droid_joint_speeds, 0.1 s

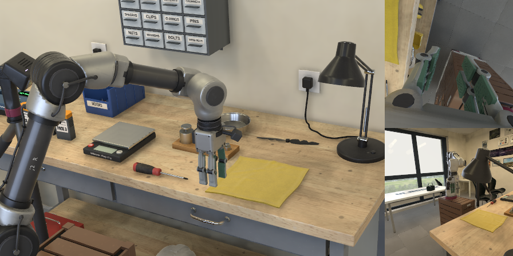R joints -61 21 91 0 68 59, 591 369 1075, 0 -1 -100, 4 -100 1, 42. Camera 1409 -929 1942, -51 75 -43, 85 53 -7

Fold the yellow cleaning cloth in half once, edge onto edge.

[-0.03, 0.54, -0.59, -0.06, 0.04, 0.02, 0.66]
